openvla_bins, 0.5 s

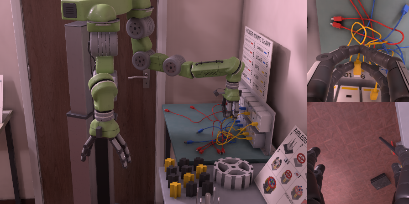R -159 190 1301, -1 93 37, 96 12 -27, 126, tips 18 -74 147, 18 74 147, -18 74 147, -18 -74 147. L 371 69 1905, -3 93 36, -17 -36 92, 0, tips 18 6 144, 18 -2 142, -18 -13 146, -18 13 146. Base. Camera 918, 1 -93 -37

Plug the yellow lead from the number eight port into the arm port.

128 128 128 128 128 128 255 128 128 128 128 128 128 128 128 128 128 128 128 157 131 126 127 138 131 0 128 129 129 128 128 129 128 128 129 128 129 130 128 128 128
